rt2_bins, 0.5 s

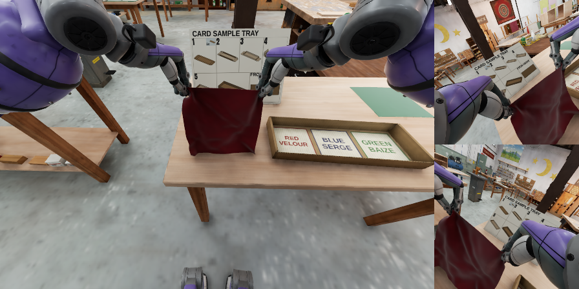R 516 -98 1064, 8 24 -97, 96 26 14, 0, tips 15 45 124, 22 52 126, 4 47 125, -13 47 122. L 515 103 1063, 8 -23 -97, -96 25 -13, 0, tips 16 -46 124, 22 -54 127, 6 -43 123, -12 -47 122. Base. Camera 171 3 1276, 62 3 -78, 4 -100 0

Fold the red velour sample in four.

0 171 127 89 124 145 127 255 128 128 128 128 128 128 128 128 128 128 128 128 171 128 88 132 145 128 255 128 128 128 128 128 128 128 128 128 128 128 128 128 128 128
